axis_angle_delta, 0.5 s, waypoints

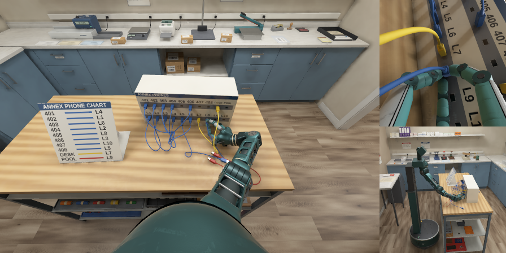R 641 -105 59, 76 64 -2, 47 -54 70, 12, tips 0 -8 152, 17 10 153, -14 8 152. Base. Head 0 50. Camera 106 0 669, 64 0 -77, 0 -100 0

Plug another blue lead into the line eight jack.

position: 0.1 0.0 0.0; rotation: 0.06 0.79 -0.61 0.1; gripper: 2.3; thumb: 0.0 -0.7 0.0; index: 0.7 0.4 -0.1; middle: 0.0 0.0 0.0
base: 0.0 0.0 0.0
